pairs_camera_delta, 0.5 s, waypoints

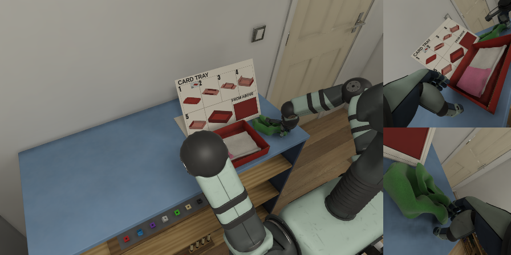R 443 22 1232, 0 70 71, 51 -61 60, 36, tips 13 15 105, 17 64 105, 3 63 105, -10 63 102. L 50 97 974, 13 56 82, 7 82 -57, 52, tips 12 -6 104, 18 -72 105, 3 -72 106, -11 -72 102. Base. Camera 911, 0 -71 -71

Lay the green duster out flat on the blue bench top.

R: position x=+0 y=+0 z=+0 grip=-9 thumb thumb_x=+0 thumb_y=+5 thumb_z=+0 index index_x=+0 index_y=-7 index_z=+0 middle middle_x=+0 middle_y=-5 middle_z=+0 ring ring_x=+0 ring_y=-6 ring_z=+0 | L: position x=+0 y=+0 z=+0 grip=+1 thumb thumb_x=+0 thumb_y=+0 thumb_z=+0 index index_x=+0 index_y=+0 index_z=+0 middle middle_x=+0 middle_y=+0 middle_z=+0 ring ring_x=+0 ring_y=+0 ring_z=+0 | base forward=+0 left=+0 turn_left=+0.0
